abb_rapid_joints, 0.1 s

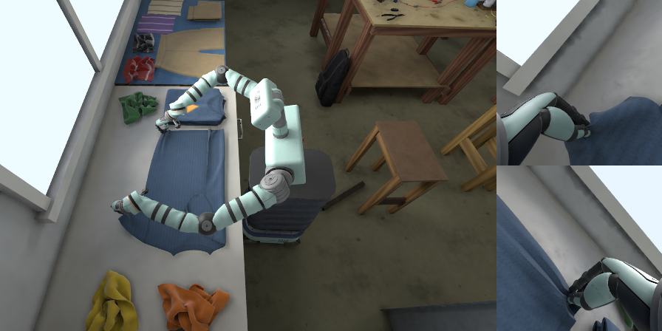R joints 106 58 -98 83 -129 49 -131, 709 -185 825, 9 1 -100, 99 10 9, 0, tips 13 29 105, 18 42 105, 3 41 106. L joints 79 49 -35 56 77 -71 30, 769 301 856, 9 -1 -100, -99 12 -9, 0, tips 13 -31 105, 18 -41 105, 4 -39 106. Torso joints 130. Base. Camera 271 700 1932, -3 -53 -85, -100 -3 6
T_ROB_R: MoveAbsJ [105.5,57.5,-97.6,82.9,-129.1,48.9,-131.1], vmax, fine, tool0;
T_ROB_R: g_MoveTo 0.0;
T_ROB_R: Set_thumb [12.5,29.2,105.2];
T_ROB_R: Set_index [17.9,41.5,105.3];
T_ROB_R: Set_middle [3.3,41.2,106.1];
T_ROB_L: MoveAbsJ [79.2,48.5,-35.4,55.9,76.7,-71.1,29.7], vmax, fine, tool0;
T_ROB_L: g_MoveTo 0.0;
T_ROB_L: Set_thumb [12.7,-31.0,105.5];
T_ROB_L: Set_index [18.0,-41.4,105.3];
T_ROB_L: Set_middle [3.6,-38.9,105.8];
Set_torso [129.9];
Set_base [0.0,0.0,0.0];

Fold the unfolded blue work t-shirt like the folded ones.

T_ROB_R: MoveAbsJ [105.6,58.3,-97.4,84.5,-131.7,48.8,-128.8], vmax, fine, tool0;
T_ROB_R: Set_thumb [17.5,68.2,83.5];
T_ROB_R: Set_index [14.7,17.7,91.4];
T_ROB_R: Set_middle [4.7,27.3,97.0];
T_ROB_L: MoveAbsJ [78.7,51.2,-35.0,62.0,76.5,-74.3,35.5], vmax, fine, tool0;
T_ROB_L: Set_thumb [18.3,-69.8,82.7];
T_ROB_L: Set_index [14.7,-17.3,91.3];
T_ROB_L: Set_middle [4.7,-25.6,96.9];
Set_base [0.1,0.0,0.0];
